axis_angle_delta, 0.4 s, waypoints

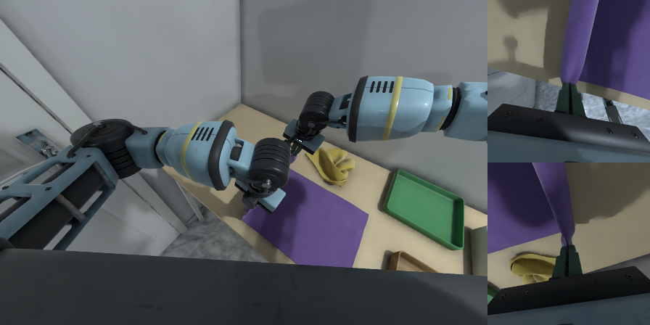R 578 -160 127, 25 -1 -97, 59 80 14, 3. L 371 -12 126, 8 11 -99, -59 -80 -13, 3. Base. Head 3 52. Camera 172 4 563, 62 3 -78, 5 -100 0

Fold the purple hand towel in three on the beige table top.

right position: -2.7 -3.8 -0.8; rotation: 0.82 -0.57 0.03 1.8; gripper: 0.6
left position: -2.6 -3.8 -0.8; rotation: 0.87 -0.45 -0.21 2.2; gripper: 0.0
base: 0.0 0.0 0.0
